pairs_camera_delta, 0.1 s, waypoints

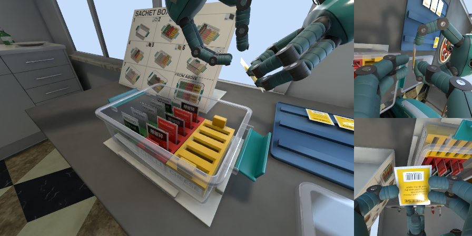R 133 -77 231, -63 44 64, -40 53 -75, 38, tips 0 -27 129, 12 28 130, -12 28 130. L 95 -117 221, 67 73 16, 63 -44 -64, 13, tips 0 16 145, 12 -14 146, -12 -14 146. Base. Head 15 35. Camera 210, 0 -81 -58

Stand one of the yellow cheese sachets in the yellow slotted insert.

R: position x=+0 y=+0 z=+0 grip=-3 thumb thumb_x=+0 thumb_y=+2 thumb_z=-1 index index_x=+0 index_y=-1 index_z=+0 middle middle_x=+0 middle_y=-1 middle_z=-1 | L: position x=+11 y=+12 z=+2 rotation rx=+0.1 ry=+0.0 rz=+0.4 grip=+1 thumb thumb_x=+0 thumb_y=+0 thumb_z=+0 index index_x=+0 index_y=+0 index_z=+0 middle middle_x=+0 middle_y=+0 middle_z=+0 | base forward=+0 left=+0 turn_left=+0.0 | head pan=+0.0 tilt=-0.2
